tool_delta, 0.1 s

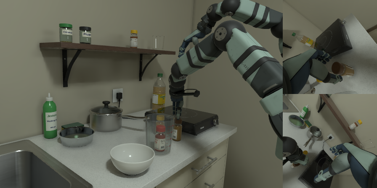R 216 -18 970, 0 100 0, -74 0 67, 81, tips 13 -10 103, 18 89 104, 3 89 105, -11 90 102. L 183 260 962, 0 100 0, -21 0 -98, 59, tips 12 -4 105, 18 -76 106, 4 -75 106, -10 -76 102. Camera 1290, 1 17 99, 100 -4 0

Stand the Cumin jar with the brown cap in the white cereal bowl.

R500500500 L500499517500500500502t500501500i500499500m500499500r500499500
